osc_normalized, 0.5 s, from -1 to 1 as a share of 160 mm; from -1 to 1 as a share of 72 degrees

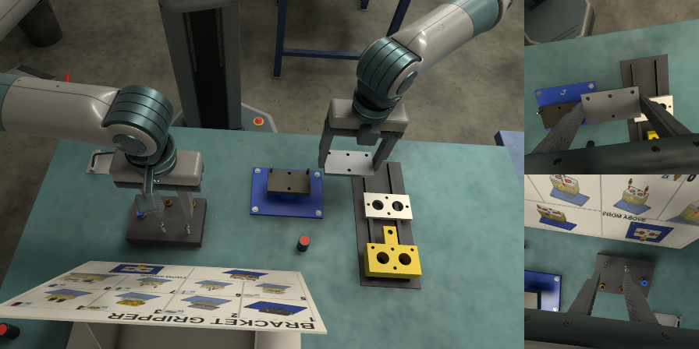R 616 -196 118, 0 0 -100, -34 -94 0, 42. L 602 165 104, 0 1 -100, 35 94 1, 99. Base. Camera 944 -152 756, -48 18 -86, 30 95 3

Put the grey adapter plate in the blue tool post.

[0.000, -0.002, 0.000, 0.000, 0.000, 0.000, 0.34, -0.071, -0.561, -0.039, 0.005, 0.001, 0.000, -0.40, 0.000, 0.000, 0.000]
